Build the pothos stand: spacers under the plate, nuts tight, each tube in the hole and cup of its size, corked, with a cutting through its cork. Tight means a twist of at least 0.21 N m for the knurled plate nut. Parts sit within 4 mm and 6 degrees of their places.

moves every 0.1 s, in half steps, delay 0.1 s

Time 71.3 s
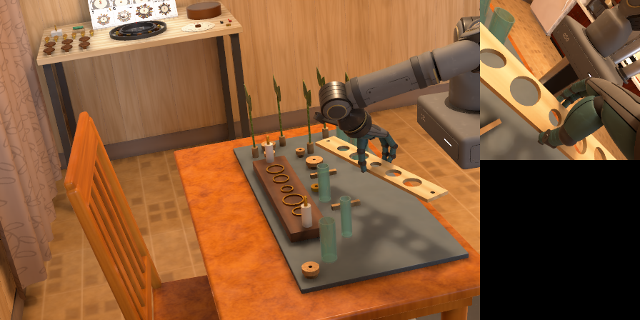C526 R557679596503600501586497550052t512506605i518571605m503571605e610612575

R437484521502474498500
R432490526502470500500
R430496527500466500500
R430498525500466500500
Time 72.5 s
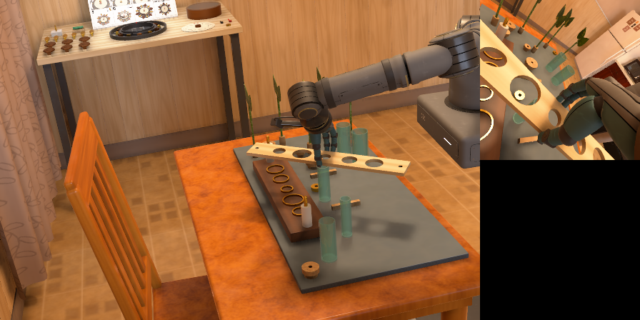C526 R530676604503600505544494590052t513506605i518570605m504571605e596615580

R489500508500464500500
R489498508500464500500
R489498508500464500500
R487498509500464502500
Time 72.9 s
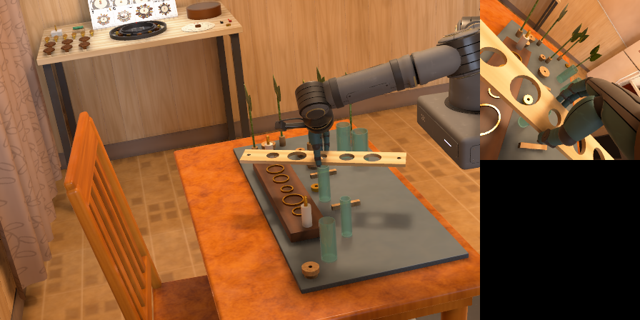C526 R528676606502600505523495597052t513506605i518570605m504571605e599615578

R487498509500464502500
R487498509500464500500
R487498509500464500500
R487500509500464500500
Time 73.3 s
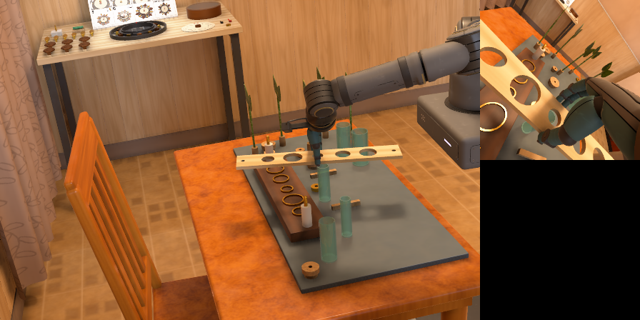C526 R526676607501600506502494600052t513506605i518570605m504571605e603613577

R487500507500464500500
R487500509500464500500
R487498509500464500500
R488498511500464500500e518488496
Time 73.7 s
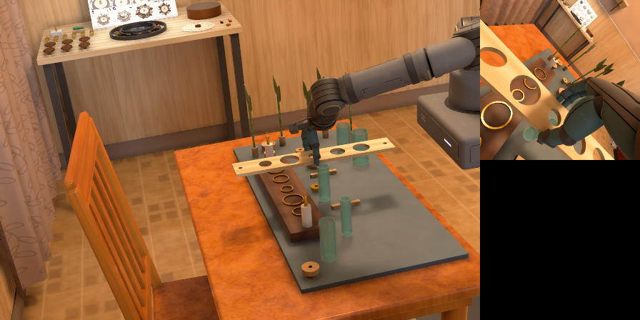C526 R523676608500600506480495598052t513506605i518570605m504571605e607610576

R488498511500464500500
R487498509500464500500
R487498509498464500500
R487498509498464502500
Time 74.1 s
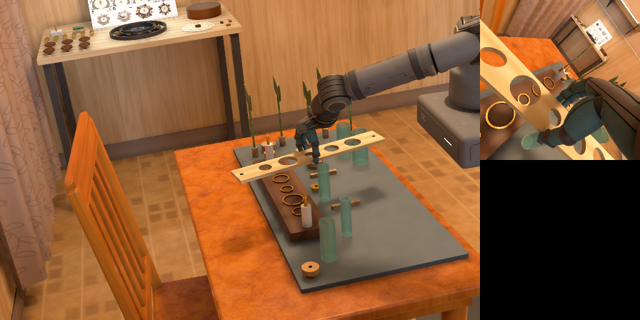C526 R521676609499600505459495591052t513506605i518570605m504571605e609608576

R487498509500464502500
R487498509500464500500
R487498509500464500500
R487498509500464500500
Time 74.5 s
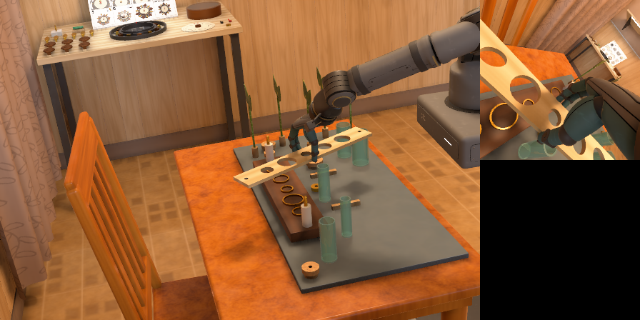C526 R519676611497600505440495580052t513506605i518570605m504571605e611603577

R487498509500464500500
R488498511500464500500
R488500511500464500500
R488500511498464500500
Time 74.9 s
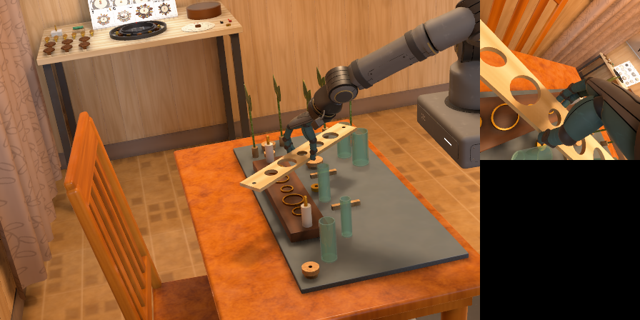C526 R517676612496600504424495565052t513506605i518570605m504571605e609596581

R487500509498464500500
R489498508498464500500
R487498509500464500500
R488500511500464500500
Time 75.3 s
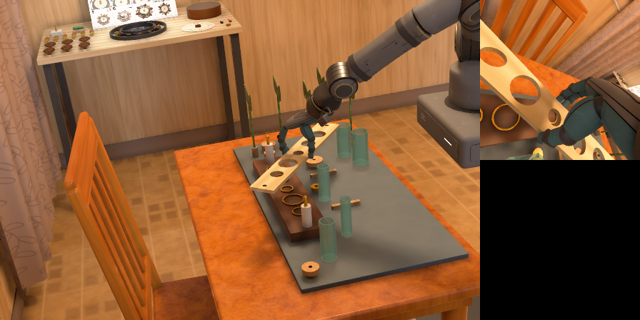C526 R515676613496600503412495547052t513506605i518570605m504571605e606588588

R486500509500466500500
R487500509500466500500
R487500509500466500500
R486500509498466500500
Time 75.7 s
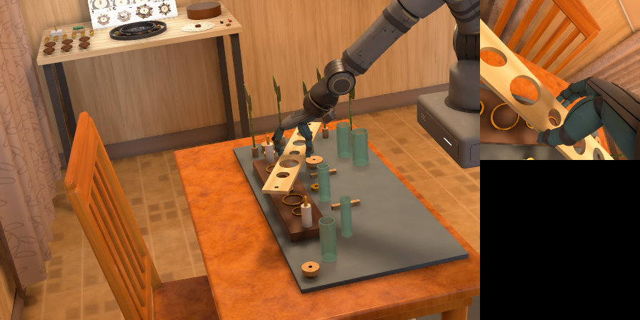C526 R513676614495600503404495528052t513506605i518570605m504571605e600580598

R484502509498466500500
R484502509498466500500
R485502507500466500500
R487500507500468500500
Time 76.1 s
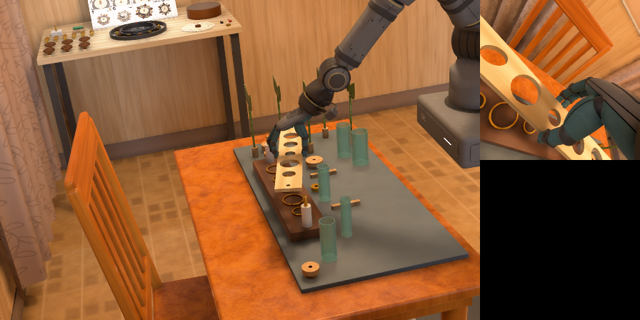C526 R510677616495600501400495507046t513509605i518568605m504569605e593575613

R487502505498470498500t502525490i499482495m500485497
R489502506498474498500i499489497m500488498
R491502506498478500500t497487506i500507504m499501502
R493502504500482500500t498487507i501504503m499501503
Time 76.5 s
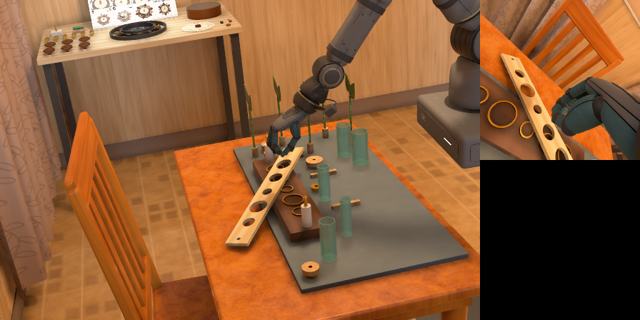C526 R508677617495600500401495490000t515540598i517547602m504550602e589574626

R495502503498488500500t498491506i501503503m500500503
R495502503500492500500t499499502i501499501
Rt500504500i500496500m500495500
R498500500500498500500t500505500i500495500m500494500
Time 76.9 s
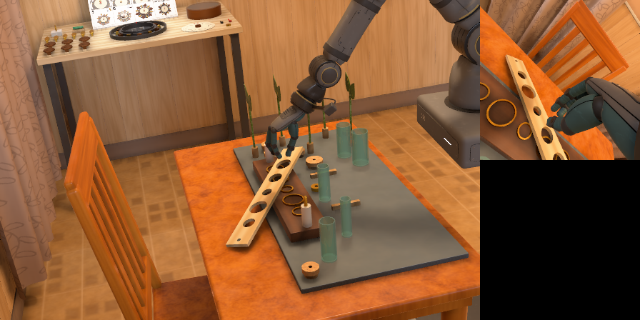C526 R507678617494600500402494483008t513530604i518551605m504552606e587574633

Rt500504500i500495500m500494500
Rt500504500i500495500m500494500
Rt500504499i500495499m500498499
Rt502515494i499490496m500495497
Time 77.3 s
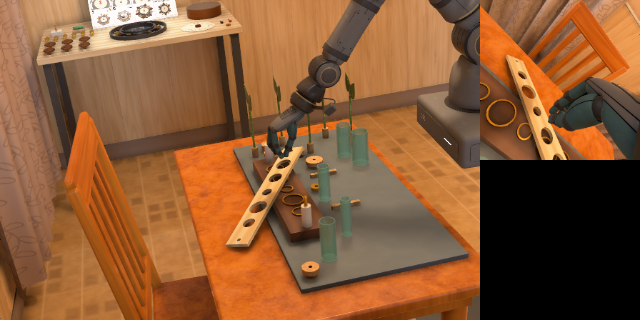C526 R507678617494600500402494482000t513535604i518545606m504544606e587574633

Rt503526487i498483491m500491495
Rt505530482i498480488m501490494
R502500500t505527483i498480489m501491495
Rt505524485i498482490
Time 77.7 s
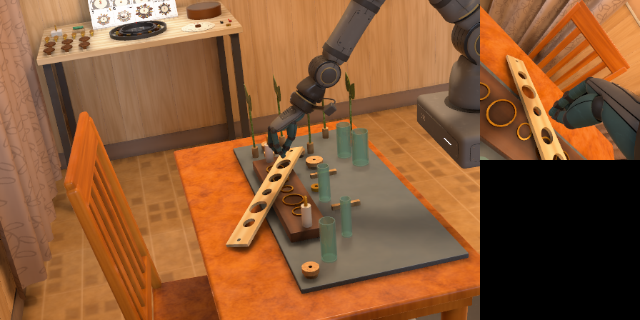C526 R507678617494600500402495482000t512542602i518541604m505542604e587574633

Rt505524485
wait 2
R496500501500502498500t505521487i498485492m499492496
R494502501502506498500t503510495i499493497m499496498
R490506500503510495500t501493501i500505500m499504500
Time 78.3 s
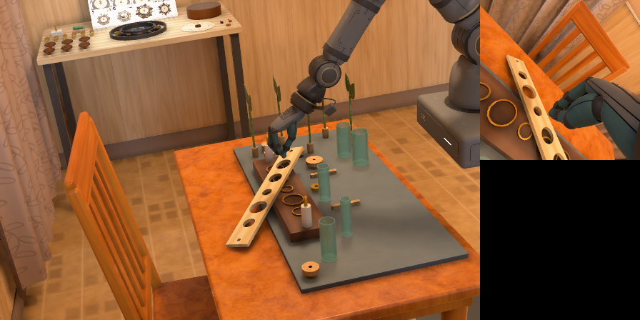C526 R507678617495600500402495483000t512542602i518541604m505542604e587574633

R485510499505516495500t501490502i500506501m499504501
R479512498507520493500t501486502i500509500m500510501
R474514495508526490500t501492502i500504501m499505501
R472514493508528488500t500491501i500507501m499508501
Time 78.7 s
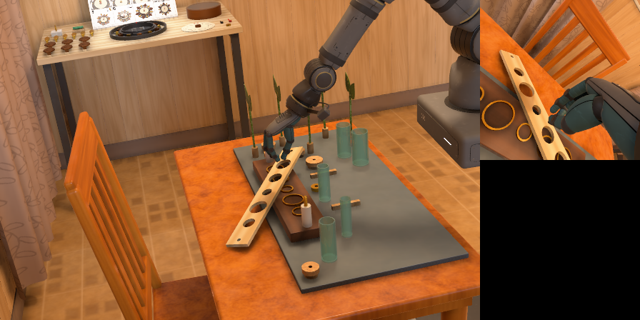C526 R505680617499600503400499492006t513531604i518549605m504549605e586576626

R470514492508530488500t500496500i499503500m499503500
R470516494508530488500t500492500i499507500m500507500
R470516494507530486500t500498500i500501500m500501500
R473516495507530486500t500494500i500506500m500505500
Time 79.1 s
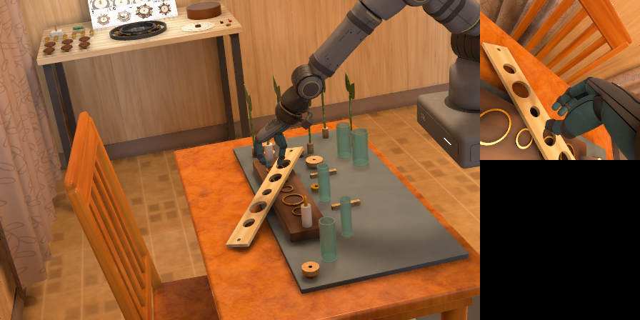C526 R500683615508600507401507510019t513524604i517555606m503556605e584583613

R473516495505530487500t500498500i500502500m500502500
R471516496505530487500t500492500i500507500m500507500
R469516496503530487500t500498500i500502500m500502500
R471516496503528487500t500494500i500506500m500506500
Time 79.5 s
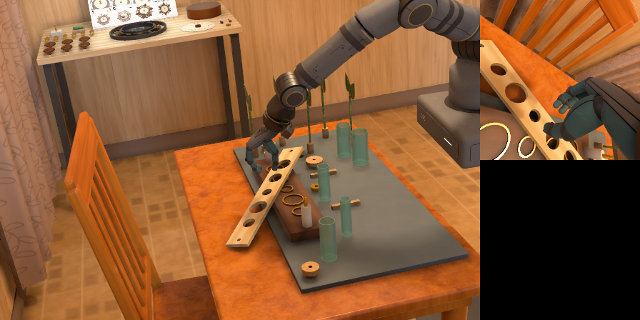C526 R495685615517598508405515528029t513519604i518560606m503560605e580593605

R475518497502526487500t500498500i500502500m500502500
R482522502502520489500t500493500i500507500m500507500
R491528504500514492500t500498500i500501500m500501500
R497532505501508496500t500494500i500506500m500506500
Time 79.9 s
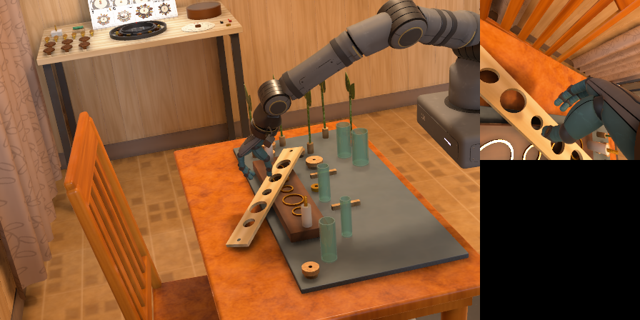C526 R491689614526596506412521542039t512514604i518565606m503566605e575603604

R503534504t500490500i500510500m500510500
R507532503500502500500t500487500i500512500m500512500
R509526502
R506518501m500504500
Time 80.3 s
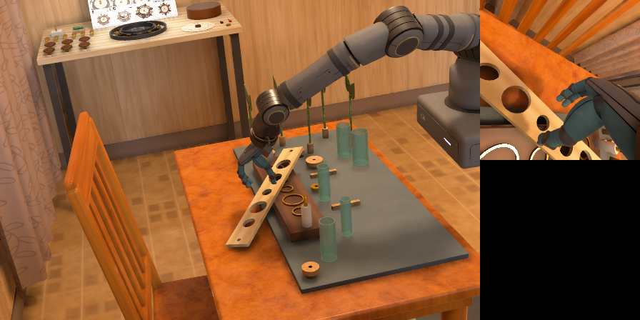C526 R492694614527596506413522545060t512503605i518576606m503576605e573608605

R504510501
hold
hold
hold
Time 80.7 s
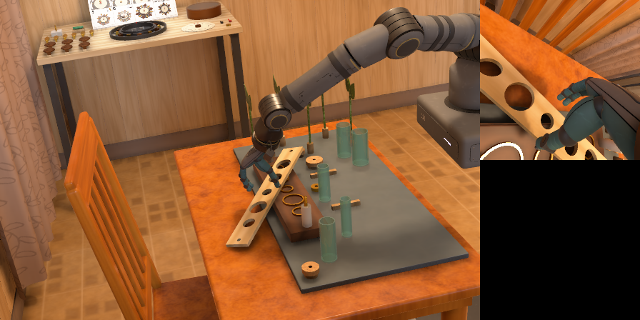C526 R493696614527596505413522545066t512500604i518578606m503578605e573608604

R500500502
R500502502
R502506502
R505510503
R507514503
R507516503
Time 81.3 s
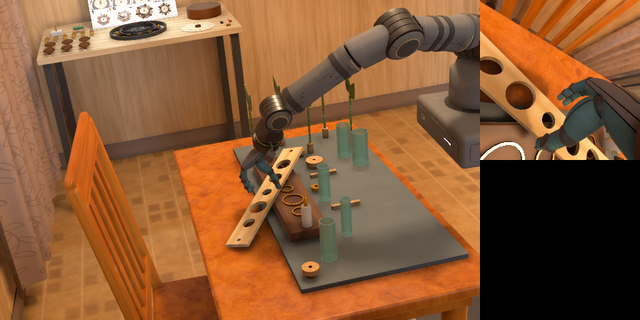C526 R493698614527596505413522545066t512500604i518578606m503578605e573608604

R506518501
R504516501
R504516501
R502514502
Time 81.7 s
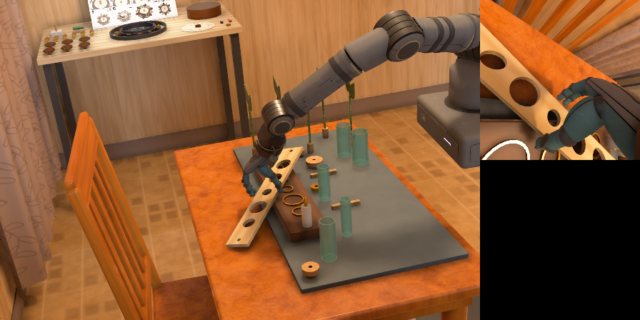C526 R494701614527596505413522545066t512500604i518578606m503578605e573610604

R502510500
hold
hold
R500500502
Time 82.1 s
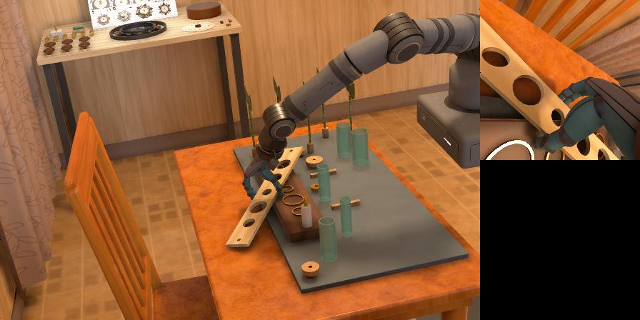C526 R494703614527596505413522545066t512500604i518578606m503578605e573611603

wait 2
Rt500506500i500497500m500495500
hold
Ri500497500m500495500
Rt500505500i500497500m500495500
Rt500501500i500497500m500500499
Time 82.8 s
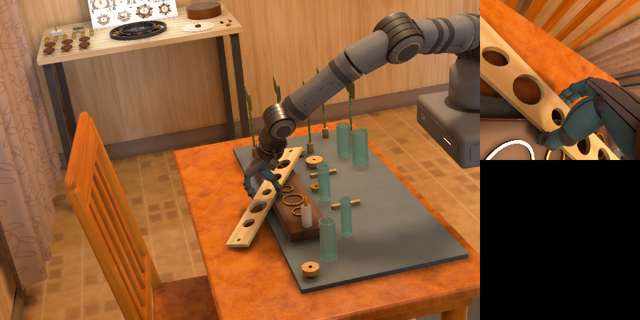C526 R494703614527596505413522545056t512505604i518574606m503573606e573611603

Ri500497500
Rt500501500i500501500m500499500
Rt501509500i500497500m500496500
Rt501518499i500491500m500494500
Rt501522498i500487499m500492499
hold
Rt501521497i499486499m500491499
R500498502
R500496500
R498492500
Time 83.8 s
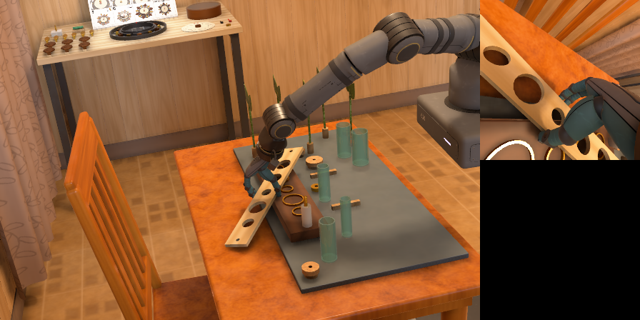C526 R494703614527596505413522545053t513508605i517573605m503573605e573611603

R498488500
R496486501
R496484501
R498482500
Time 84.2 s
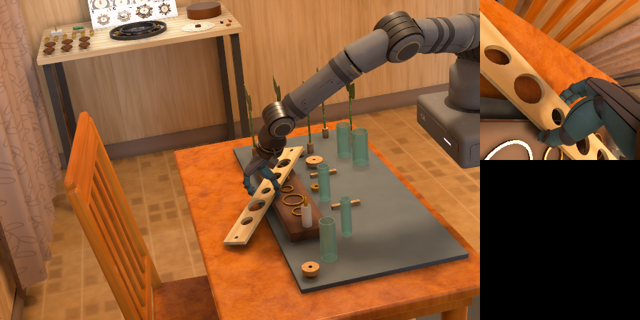C526 R494701614527596505413522545053t513508605i517573605m503573605e573610603

R500480500
R500482500
R500482500
R498486502
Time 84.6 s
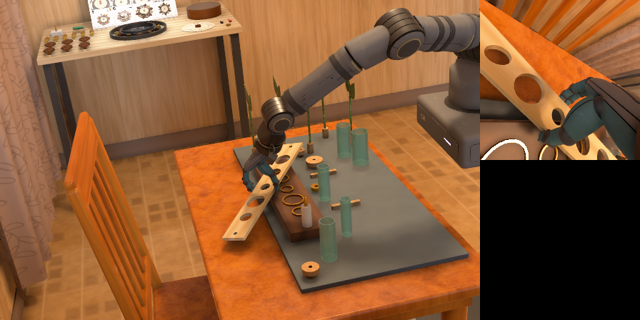C526 R494698614527596505413522545053t513508605i517573605m503573605e573608603

R500490502t500521497i500487499m501491499
hold
hold
hold
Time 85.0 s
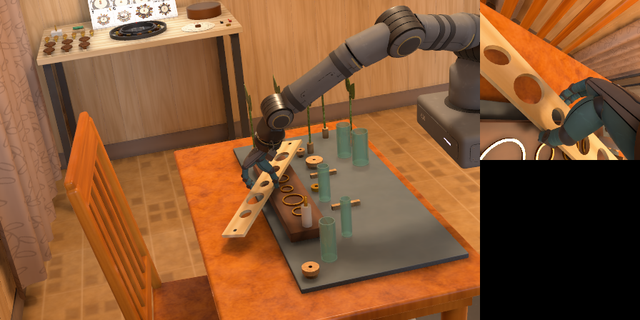C526 R494696614527596505413522545053t513508605i518573605m504573605e573607604

R500496502
R500494502500500502500
R500490502499500504500
R502486502499500506500
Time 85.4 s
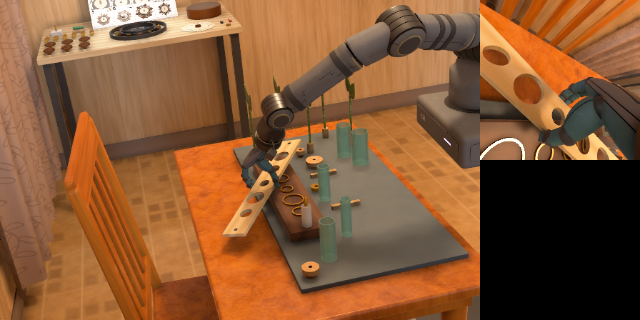C526 R494696614527596505413521545053t512508605i518573605m504573605e574607604

R503480504498500509500
R503476504498498511500
R504470501498498513500
R506466499498498513500
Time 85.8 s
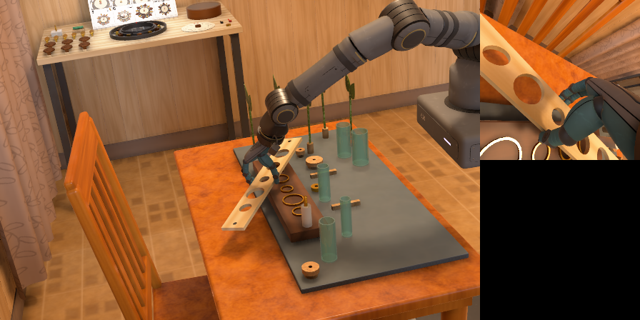C526 R494693614521598504412517544053t512508605i518572605m504573605e576604603

R506464499497498515500
R505464503497498515500
R505462505497498515500
R507462505499498515500
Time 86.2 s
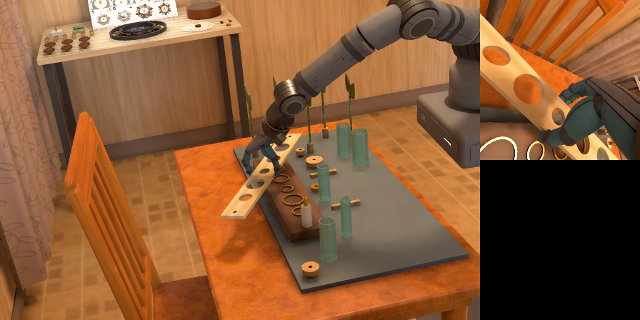C526 R495687614513599503410510543053t512507604i518572605m504573605e580598601

R509466504499498515500
R509472502498498513500
R505476503498500511500
R502480502498500509500
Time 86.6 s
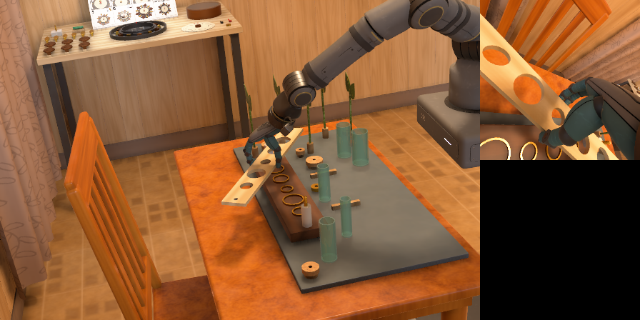C526 R496682615504600502409503542053t512507604i518572605m504573605e584592600

R502484502
R502488502499498504500
hold
hold
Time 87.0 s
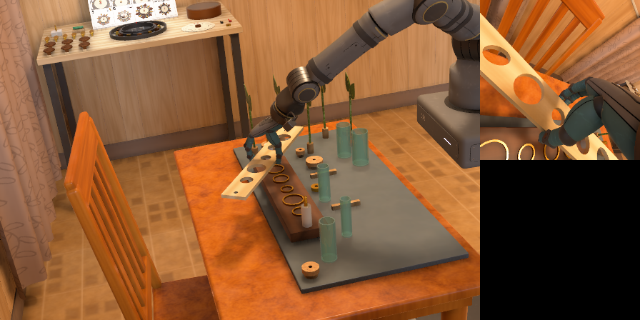C526 R496679615501600501409500541053t512507604i518572605m504573605e586590600

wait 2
R501498504500498500500
R503498504500494500500
R505500503500492500500
R507500503500488500500
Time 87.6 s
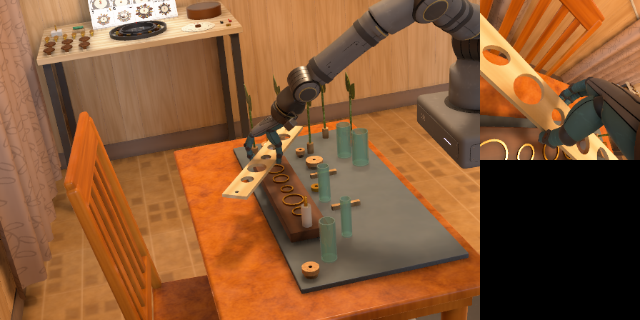C526 R496679615500600502408500540053t512507604i518572605m504573605e586589601

R509500502500486500500
R511498504500482498500
R515498505500480498500
R515498505500478498500
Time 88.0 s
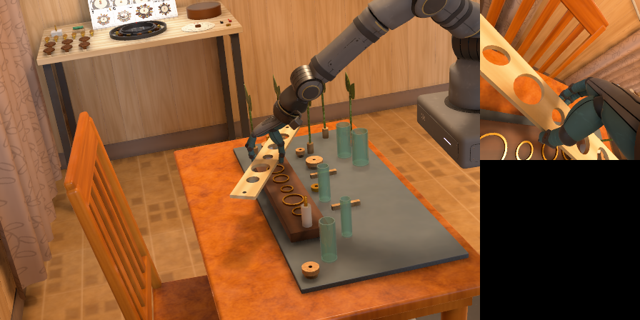C526 R498679615500600502405500532053t512507604i518572605m504573605e587586603

R515498503498478500500
R513498505498478500500
R515498505498478500500
R515500505500478500500
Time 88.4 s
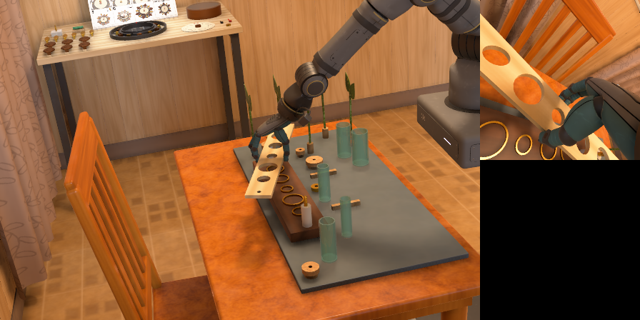C526 R500679615500600501402500520053t512507604i518572605m504573605e586582610

R515500503500478500500
R513500505500478500500
R515500505500478500500
R513500505500478500500
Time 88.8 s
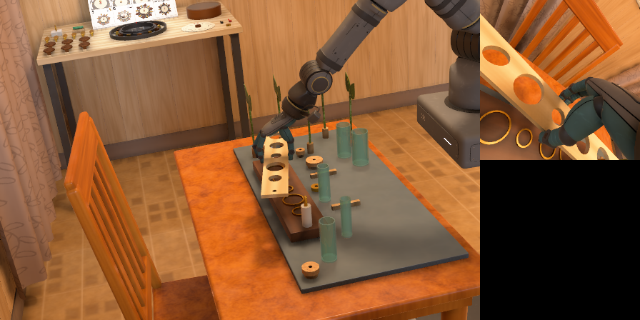C526 R503679616500600502400500506053t512507604i518572605m504573605e586579617

R513500503500478500500
R513500503500480498500
R513500503500480498500
R511500504500482500500
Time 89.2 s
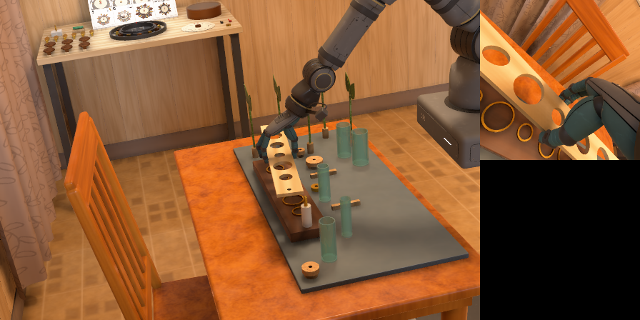C526 R505680617500600502400500493053t512507604i518572605m504573605e586576625

R509504502500484500500
R507506503498488500500
R504506501498492500500
R502508502
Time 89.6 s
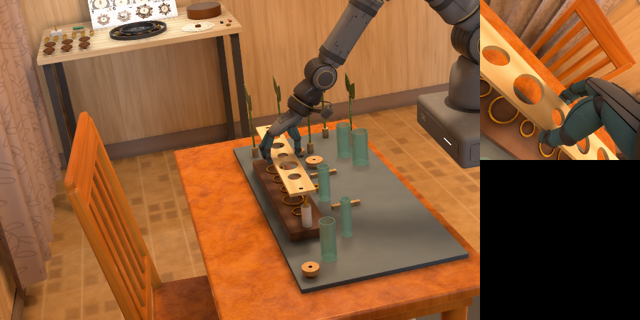C526 R507680617500600502401500483053t512507604i518572605m504573605e585576631

R502508500500498500500
R502508500
R502506502
R500504502t502521497i500487499m499491498
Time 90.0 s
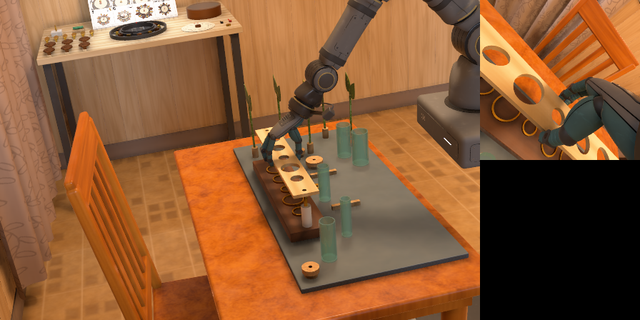C526 R507682617499600502402500481053t512507604i518572605m504573605e584576632

hold
R498500502
hold
hold
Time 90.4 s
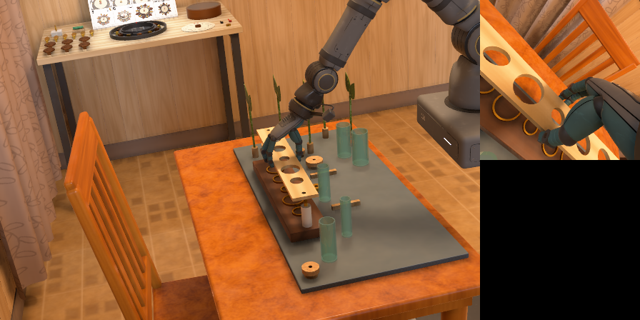C526 R507682617500600502402500481052t513507604i518572605m503572605e584577632

hold
R500500500
R500500500500498500500
hold
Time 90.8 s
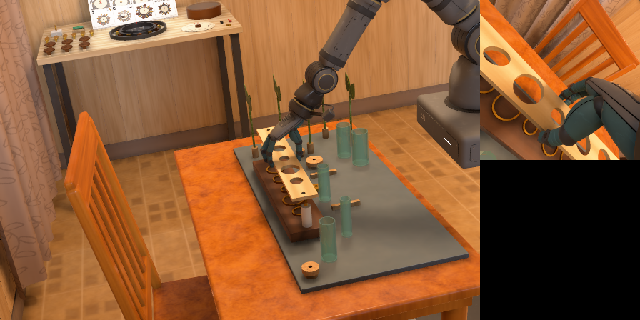C526 R507682617500600502402500481052t513507604i518572605m503572605e584577632

hold
hold
R500500500500498498500
hold
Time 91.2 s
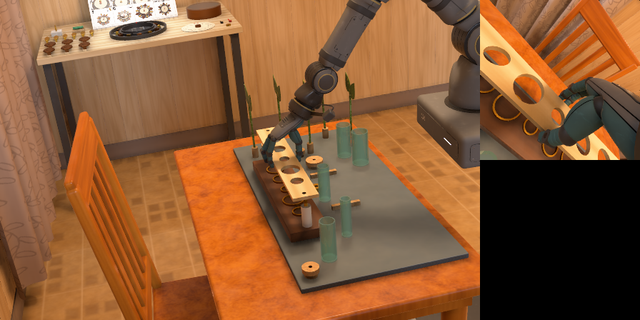C526 R507683617500600502402500481052t513507604i518572605m503572605e584577633

R498500500
R498500500498498500500
Rt500522497
hold
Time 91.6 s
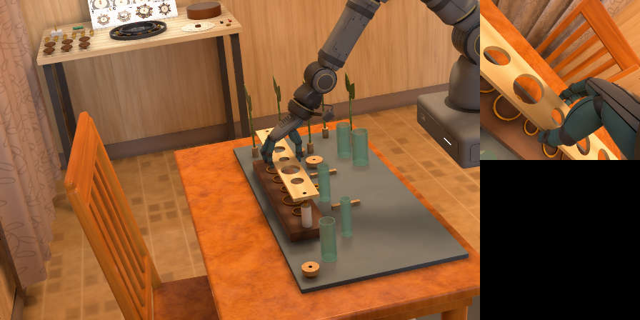C526 R507683617500600501402501480052t513507604i518572605m503572605e583577634

hold
hold
hold
R502498502
hold
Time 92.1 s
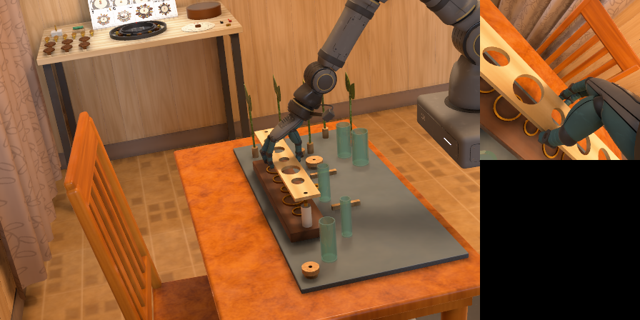C526 R507683617500600501402500479052t512507604i518572605m503572605e583577634

R502500502
hold
hold
hold
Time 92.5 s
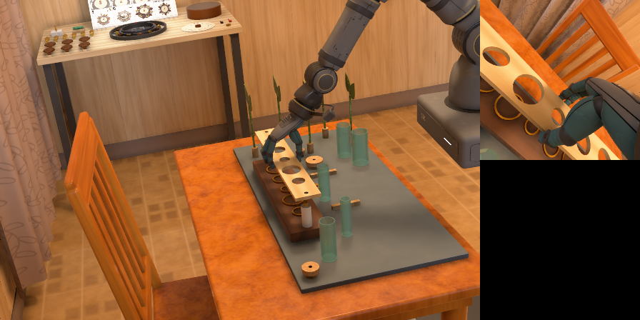C526 R508683617500600501402500479052t512507604i518572605m503572605e583577634

R500500502
hold
R500502502
hold
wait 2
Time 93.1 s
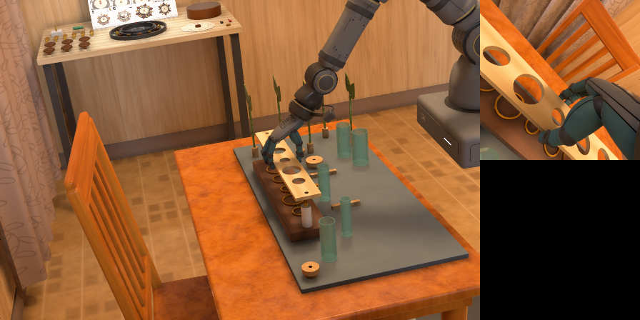C526 R508684617500600501402500479052t512507604i518572605m503572605e583577635

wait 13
Rt499521497m501491499
hold
hold
hold
R498498500
